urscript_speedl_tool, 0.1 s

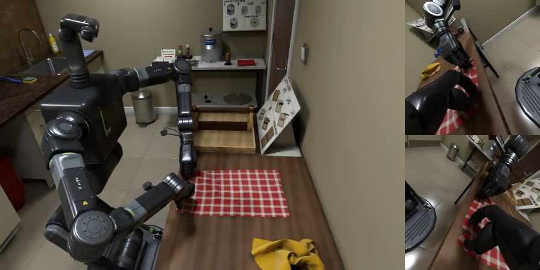R -119 813 789, 1 100 5, 14 -5 99, 39, tips 15 20 124, 24 74 125, 6 74 125, -10 40 66, -21 39 59. L -110 807 952, 0 100 -8, -4 8 100, 0, tips 16 -42 123, 24 -55 125, 7 -54 124, -10 -43 56, -22 -42 50. Base. Camera 833, -2 54 84, 100 4 0

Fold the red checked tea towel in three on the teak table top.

speedl(in_tool([-0.001, 0.003, 0.014, 0.00, 0.00, 0.00]), a=5) # right
rq_move(150) # right
set_thumb([0.000, 0.000, 0.000]) # right
set_index([0.000, 0.000, 0.000]) # right
set_middle([0.000, 0.000, 0.000]) # right
set_ring([0.000, 0.000, 0.000]) # right
set_little([0.000, 0.000, 0.000]) # right
speedl(in_tool([0.000, 0.000, 0.000, 0.00, 0.00, 0.00]), a=5) # left
rq_move(255) # left
set_thumb([0.000, 0.000, 0.000]) # left
set_index([0.000, 0.000, 0.000]) # left
set_middle([0.000, 0.000, 0.000]) # left
set_ring([0.000, 0.000, 0.000]) # left
set_little([0.000, 0.000, 0.000]) # left
set_base([0.000, 0.000, 0.00])
